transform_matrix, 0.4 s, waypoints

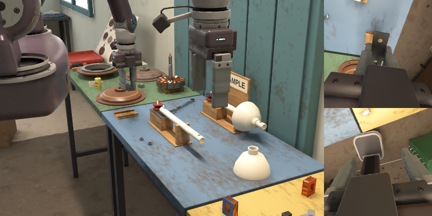R 396 -191 1134, 0 0 -100, 0 -100 0, 94. L 370 502 948, -1 1 -100, -99 -15 0, 27. Camera 125 -855 1368, 25 90 -35, 96 -27 -2
right matrix: 1.000 0.000 -0.002 0.396 0.000 -1.000 -0.003 -0.191 -0.002 0.003 -1.000 1.134; gripper: 0.094
left matrix: 0.149 -0.989 -0.005 0.370 -0.989 -0.149 0.006 0.502 -0.006 0.004 -1.000 0.948; gripper: 0.027

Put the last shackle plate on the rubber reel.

right matrix: 1.000 0.000 -0.001 0.397 0.000 -1.000 -0.001 -0.191 -0.001 0.001 -1.000 1.134
left matrix: 0.148 -0.989 -0.005 0.447 -0.989 -0.148 0.000 0.409 -0.001 0.005 -1.000 0.955; gripper: 0.000
